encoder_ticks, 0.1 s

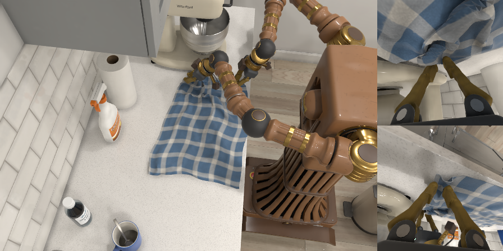R joints 106 49 71 134 70 74 -99, 407 -166 18, 38 5 -92, -14 99 0, 13. L joints 89 -12 86 55 -118 -63 55, 605 -159 19, 54 -20 -82, 34 94 0, 13. Torso joints 361. Camera 487 723 1118, 7 -51 -86, -99 -14 0
3258,2602,2860,3577,2841,2886,925,13,3064,1916,3031,2678,710,1326,2669,13,361

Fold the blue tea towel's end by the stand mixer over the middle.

3255,2596,2859,3574,2840,2885,929,11,3062,1920,3028,2680,710,1328,2667,11,360
